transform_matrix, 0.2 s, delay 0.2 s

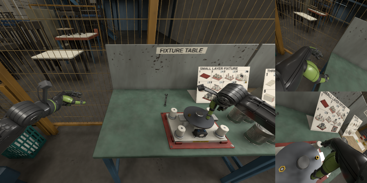R 491 -410 160, 1 0 -100, 75 -66 1, 96, tips 15 -12 123, 24 104 125, 6 106 125, -10 40 66, -21 39 60. L 517 303 233, 54 -61 -57, -74 -67 1, 63, tips 15 -8 124, 24 -86 126, 6 -86 125, -10 -40 66, -21 -39 59. Base. Camera 109 0 583, 80 0 -60, 0 -100 0
right matrix: 0.663 0.748 0.007 0.491 0.748 -0.664 -0.001 -0.410 0.004 0.006 -1.000 0.160; gripper: 0.096; thumb: 0.015 -0.012 0.123; index: 0.024 0.104 0.125; middle: 0.006 0.106 0.125; ring: -0.010 0.040 0.066; little: -0.021 0.039 0.060
left matrix: 0.387 -0.744 0.545 0.517 -0.424 -0.668 -0.611 0.303 0.819 0.006 -0.574 0.233; gripper: 0.063; thumb: 0.015 -0.008 0.124; index: 0.024 -0.086 0.126; middle: 0.006 -0.086 0.125; ring: -0.010 -0.040 0.066; little: -0.021 -0.039 0.059
base: 0.000 0.000 0.000

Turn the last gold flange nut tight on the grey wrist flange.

right matrix: 0.274 0.962 0.004 0.490 0.962 -0.274 0.001 -0.410 0.002 0.003 -1.000 0.160; gripper: 0.072; thumb: 0.015 0.005 0.125; index: 0.024 0.092 0.126; middle: 0.006 0.093 0.125
left matrix: 0.388 -0.744 0.544 0.517 -0.423 -0.668 -0.612 0.304 0.819 0.007 -0.573 0.233; gripper: 0.064; middle: 0.006 -0.085 0.125
